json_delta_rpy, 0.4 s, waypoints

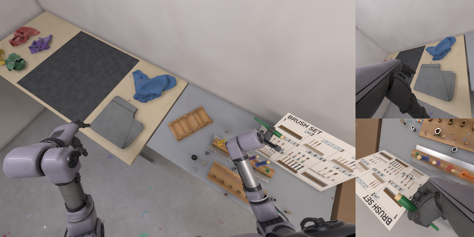R 311 -495 1025, 42 -90 -15, -34 -1 -94, 15, tips 15 32 124, 22 63 125, 5 61 125, -11 37 59, -28 40 51. L 440 311 1122, 0 0 -100, -100 0 0, 96, tips 15 12 123, 26 -105 124, 5 -106 125, -16 -106 122, -40 -102 103. Base. Head -14 68. Camera 216 -13 1685, 37 -9 -93, -23 -97 0

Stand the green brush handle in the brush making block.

{"right": {"position": {"x": -72.6, "y": -23.9, "z": 10.1}, "rotation": {"roll": -20.1, "pitch": 16.9, "yaw": 2.3}, "grip": 0.00, "thumb": {"thumb_x": 2.0, "thumb_y": 19.0, "thumb_z": -6.2}, "index": {"index_x": -1.0, "index_y": -10.3, "index_z": -3.3}, "middle": {"middle_x": 0.0, "middle_y": -9.8, "middle_z": -4.1}, "ring": {"ring_x": -0.4, "ring_y": 0.4, "ring_z": -0.5}, "little": {"little_x": 0.3, "little_y": -0.4, "little_z": 0.2}}, "left": {"position": {"x": -0.2, "y": 0.2, "z": 0.0}, "rotation": {"roll": 0.1, "pitch": 0.0, "yaw": 0.0}}, "base": {"forward": 0.1, "left": 0.1, "turn_left": 0.0}}
